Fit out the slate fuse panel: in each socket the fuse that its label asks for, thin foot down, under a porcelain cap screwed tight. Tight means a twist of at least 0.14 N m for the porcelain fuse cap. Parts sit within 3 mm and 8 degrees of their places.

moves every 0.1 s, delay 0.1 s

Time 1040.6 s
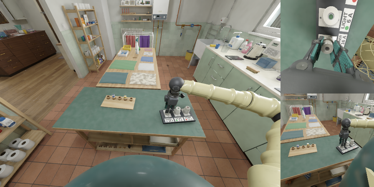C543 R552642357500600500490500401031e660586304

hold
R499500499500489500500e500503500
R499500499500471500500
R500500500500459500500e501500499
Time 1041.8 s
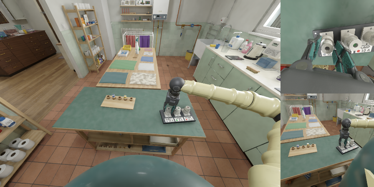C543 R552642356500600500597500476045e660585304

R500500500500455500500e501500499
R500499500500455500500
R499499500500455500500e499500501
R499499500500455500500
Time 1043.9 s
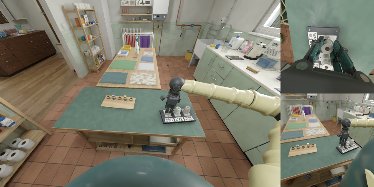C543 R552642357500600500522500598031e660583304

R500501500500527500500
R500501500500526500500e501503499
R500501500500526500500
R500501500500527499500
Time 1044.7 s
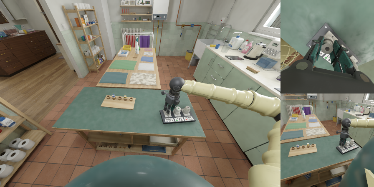C543 R552642357500600500587500550031e660585304

R500501499500527500500
R500501499500527499500e499503501
R500501499500526500500
R500501500500527500500
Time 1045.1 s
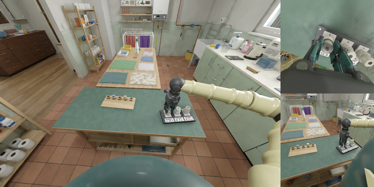C543 R552642357500600500599500511031e660585303

R499501500500527500500e499501501
R499501500500527500500
R499501499500527500500e500503500
R499500499500527500500
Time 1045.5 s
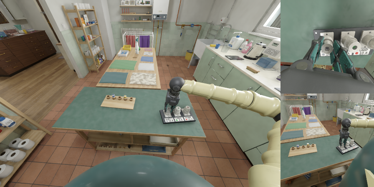C543 R552642357500600500595500470031e660585304

R499500500499527500500
R499500500500527500500e500502500
R499500500500527500500
R499500500500527500500
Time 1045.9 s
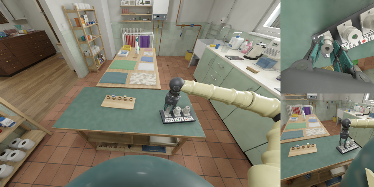C543 R552643357500600500576500434031e660586304

R499500500500525500500e500504500
R499500501500517500490
R499500500500507500490
R499500500500502500490
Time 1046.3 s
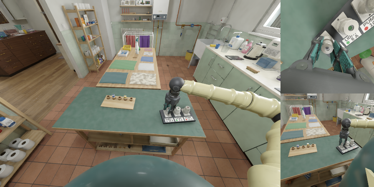C543 R552642357500600500554500416031e660587304

hold
hold
hold
R499500500500505500500
R499500500500509500500
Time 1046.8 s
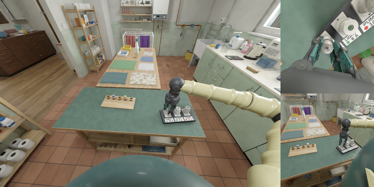C543 R552642357500600500553500415031e660587304

R499500500500510500500
R499500500500511500500
R499500500500511500500
R500501500500510500500
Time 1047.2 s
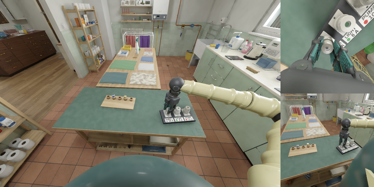C543 R552642357500600500540500408031e660586304

R500501500500507500500
hold
hold
R500501500500501500521
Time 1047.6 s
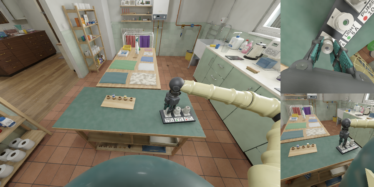C543 R552642357500600500534500406030e660586304

hold
hold
R499499500500501500500
R499499500
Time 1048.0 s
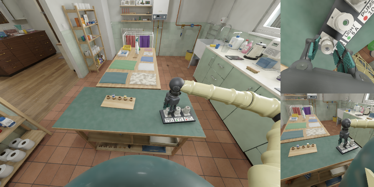C543 R552643357500600500534500406051e660586304

hold
hold
R500489499e500498500
R500476499e502493499
R500465499e501488500
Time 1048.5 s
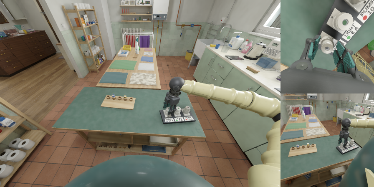C543 R552641357500600500533500406051e660585304

R500459499e500482501
R499457500e498481504
R498457501e496482505
R499460501e498483503
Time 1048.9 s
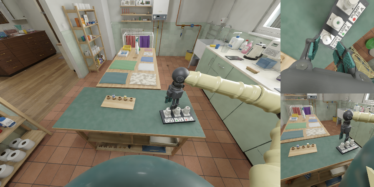C543 R552624356500600500533500406051e660579304

R501462501e498483502
R501466500
R500472501e498482501
R499485501e499486500
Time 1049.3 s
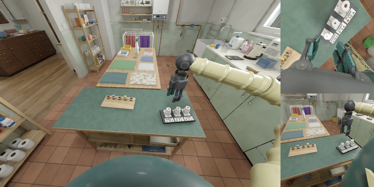C543 R552607357500600500533500406051e659571305

R499495500
hold
R500500500
hold
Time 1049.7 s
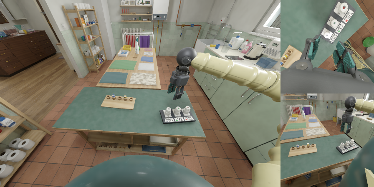C543 R552603357500600500533500406051e659567305

hold
hold
hold
hold
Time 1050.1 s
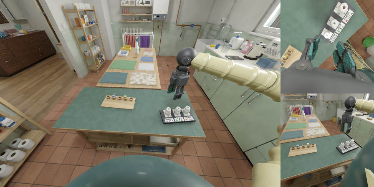C543 R552603357500600500533500406051e659567305

hold
hold
hold
hold
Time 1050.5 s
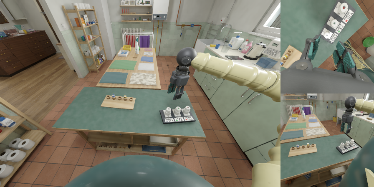C543 R552603357500600500533500406051e659567305

done
